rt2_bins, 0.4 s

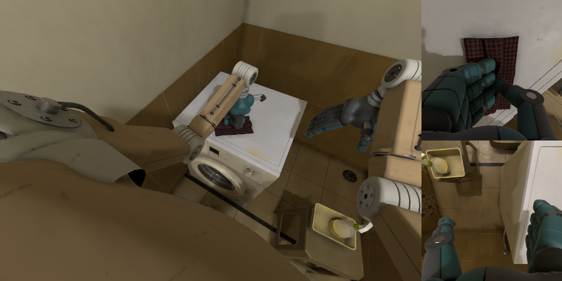R 639 -215 987, 0 0 -100, 1 100 0, 156, tips 0 -96 181, 43 93 184, 14 93 184, -14 93 184, -43 93 184. L 569 192 892, 0 0 -100, -79 -61 0, 0, tips 0 15 178, 43 -4 183, 14 -4 183, -14 -4 183, -43 -4 182. Camera 82 36 1492, 46 28 -84, 52 -85 0

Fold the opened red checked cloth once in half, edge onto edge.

0 128 128 128 128 128 128 0 128 128 128 128 128 128 128 128 128 128 128 128 128 128 128 128 128 128 128 128 128 227 128 154 139 128 107 132 128 108 132 128 108 132 128 107 132
